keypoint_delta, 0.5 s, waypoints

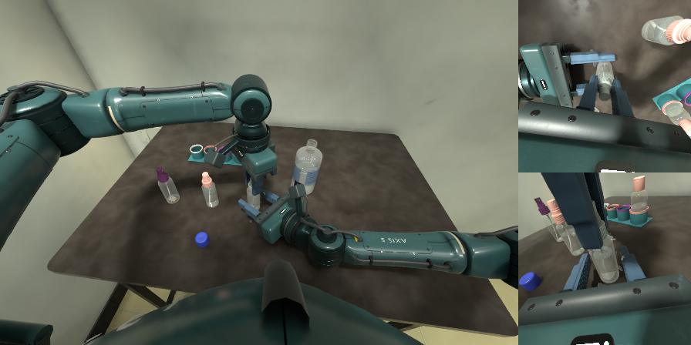R -18 407 316, -68 21 70, 71 0 70, 47. L -14 355 312, 0 100 0, -51 0 86, 22. Base. Head 5 45. Camera 442, 0 71 71, 100 0 0

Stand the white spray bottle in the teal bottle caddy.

R500500501494500493506500506 L500500500511500481489500519
